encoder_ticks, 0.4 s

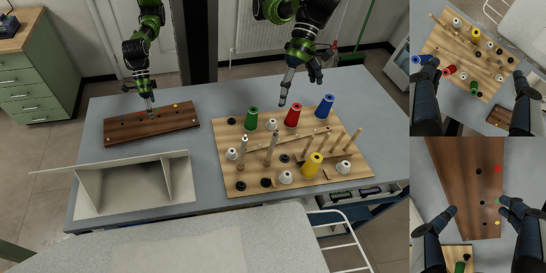R joints 14 -7 111 10 -65 165, 473 -301 94, 0 0 -100, -100 0 0, 76, tips 0 -47 145, 12 46 147, -12 46 147. L joints -3 39 85 27 -88 119, 745 156 323, 28 13 -95, 42 -91 0, 126, tips 0 75 145, 12 -74 147, -12 -74 147. Torso joints 768. Base. Camera 1207 -209 813, -59 10 -80, 21 98 -4
2207,1963,3314,2161,1309,3925,76,0,-47,145,12,46,147,-12,46,147,2015,2488,3011,2357,1043,3403,126,0,75,145,12,-74,147,-12,-74,147,768,0,0,2048

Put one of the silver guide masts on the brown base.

2207,1963,3315,2161,1309,3925,76,0,-47,145,12,46,147,-12,46,147,2006,2494,2984,2343,1069,3439,121,0,69,147,12,-69,148,-12,-69,148,768,0,0,2048
